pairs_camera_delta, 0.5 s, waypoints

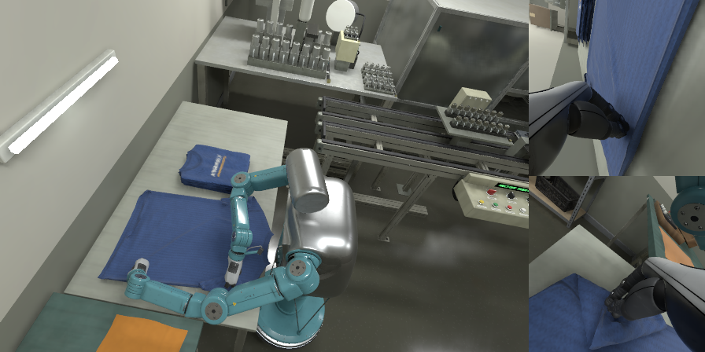R -131 446 1204, -13 67 73, -31 67 -67, 0, tips 13 47 123, 21 51 126, 3 43 123. L -532 399 1189, -64 46 61, -13 71 -69, 0, tips 14 -47 124, 21 -49 125, 5 -48 126. Base. Camera 1219, 13 -67 -73

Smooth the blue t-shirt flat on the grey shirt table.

R: position x=+1 y=-8 z=-8 grip=+1 thumb thumb_x=+6 thumb_y=+25 thumb_z=-13 index index_x=-2 index_y=-20 index_z=-10 middle middle_x=+1 middle_y=-6 middle_z=-4 | L: position x=+4 y=-8 z=-12 rotation rx=+1.5 ry=+1.0 rz=-7.4 thumb thumb_x=+2 thumb_y=+11 thumb_z=+0 index index_x=+1 index_y=-11 index_z=+0 middle middle_x=-1 middle_y=-12 middle_z=-1 | base forward=+0 left=+0 turn_left=+0.0
